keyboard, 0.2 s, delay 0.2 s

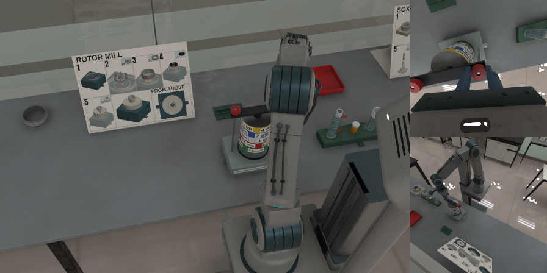R 251 964 916, 0 100 0, 100 0 5, 31. Base. Camera 1238, 0 78 62, 100 0 0

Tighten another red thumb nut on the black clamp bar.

> q5 x7
